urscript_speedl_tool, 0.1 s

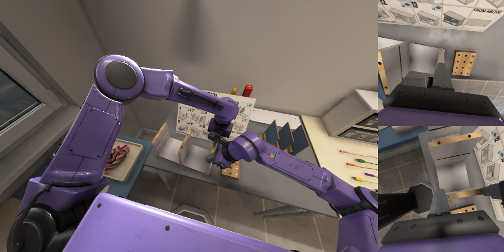R 89 523 229, -43 88 19, 37 -2 93, 0. L 135 528 332, 1 100 0, 93 0 -36, 0. Base. Head 14 52. Camera 698, 0 79 62, 100 0 0

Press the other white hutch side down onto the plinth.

speedl(in_tool([-0.003, 0.001, 0.005, 0.00, 0.00, 0.00]), a=5) # right
rq_move(255) # right
speedl(in_tool([0.000, 0.000, 0.005, 0.00, 0.00, 0.00]), a=5) # left
rq_move(255) # left
set_base([0.000, 0.000, 0.00])
set_head([0.00, 0.00])
